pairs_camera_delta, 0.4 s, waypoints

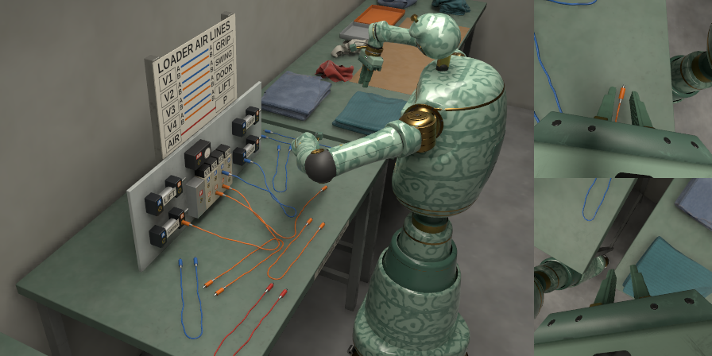R 385 -381 2333, -21 84 50, -32 -54 78, 26. L 195 -13 2062, 34 43 84, 79 35 -50, 26. Base. Camera 1234, 1 -82 -57

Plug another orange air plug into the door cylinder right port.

R: position x=+0 y=+0 z=+0 | L: position x=+8 y=+1 z=+4 rotation rx=+0.5 ry=+2.8 rz=+1.3 | base forward=+0 left=+0 turn_left=+0.0
